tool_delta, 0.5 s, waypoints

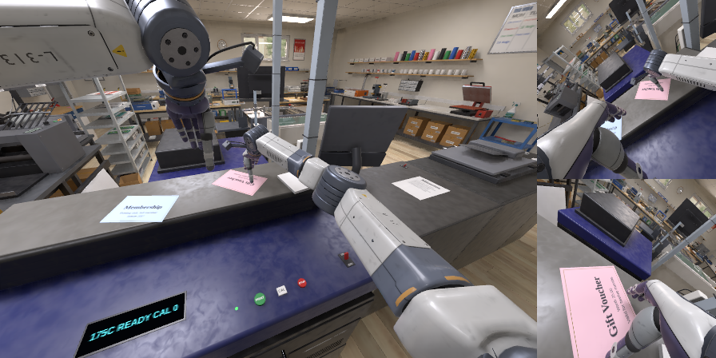R -86 397 684, -3 100 -1, -26 0 96, 96, tips 15 -12 123, 21 106 124, 4 106 125, -13 107 122, -28 104 102. L -133 158 362, 0 100 0, 34 0 -94, 96, tips 15 12 123, 21 -106 124, 4 -106 125, -13 -107 122, -28 -104 102. Base. Head -20 32. Camera 446, 0 53 85, 100 0 0

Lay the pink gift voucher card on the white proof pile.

R504503501498497499500t500500500i500500500r500500500 L500500501 B500500500 E499500
